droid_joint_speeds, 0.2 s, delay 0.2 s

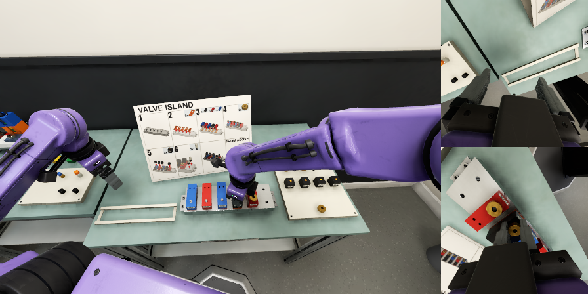R joints 147 -13 40 110 -8 -45 168, 375 23 78, 0 0 -100, -98 19 0, 23. L joints 135 115 62 132 -35 -147 61, 312 436 148, 0 0 -100, -32 -95 0, 92. Torso joints 716. Base. Head 14 49. Camera 127 19 609, 64 16 -75, 25 -97 0

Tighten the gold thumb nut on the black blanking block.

[-0.02, 0.00, -0.01, -0.02, 0.00, -0.02, 0.00, 0.59, 0.01, -0.02, -0.02, -0.01, -0.01, 0.01, 0.00, 0.02, 0.000, 0.000, 0.000, 0.00, 0.00, 0.00]
